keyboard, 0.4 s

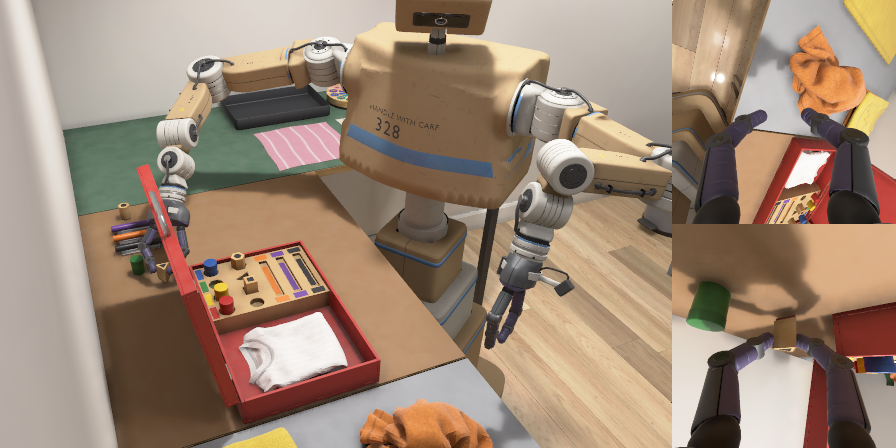R -369 863 1129, -7 71 -70, 99 0 -11, 20, tips 0 -19 146, 0 18 146. L 281 759 808, -27 90 -34, -57 -44 -70, 40, tips 0 28 146, 0 -28 147. Base. Camera 905, 1 55 83, 100 -1 0

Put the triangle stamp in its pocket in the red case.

R> d13 r30 w35 q4 x15 L> w1
